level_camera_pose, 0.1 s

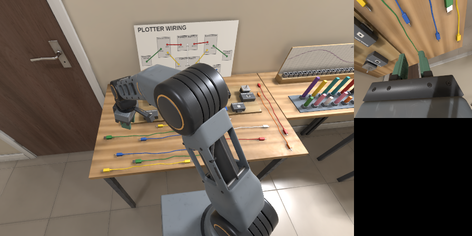R -201 566 426, -16 99 0, -22 -3 -98, 27. Base. Head -7 52. Camera 692, 0 78 62, 100 0 0
R450641356484599500478497402027 B500500500 E500500

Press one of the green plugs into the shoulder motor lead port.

R436648356480598498504499400027
